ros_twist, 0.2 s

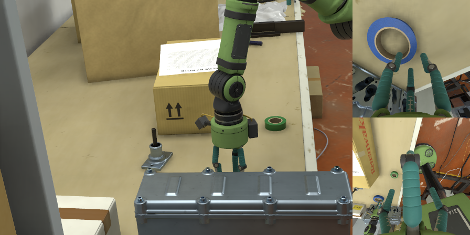R 413 10 311, 0 0 -100, 0 -100 0, 102. L 143 556 53, 0 0 -100, 52 -86 0, 46. Camera -765 1335 770, 74 -52 -42, -60 -79 -9

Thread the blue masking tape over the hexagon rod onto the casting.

right_twist: {linear: {x: 0.000, y: 0.000, z: 0.000}, angular: {x: 0.00, y: 0.00, z: 0.00}}
right_gripper: {position: 0.102}
left_twist: {linear: {x: 0.001, y: 0.002, z: -0.070}, angular: {x: 0.00, y: 0.00, z: 0.00}}
left_gripper: {position: 0.046}
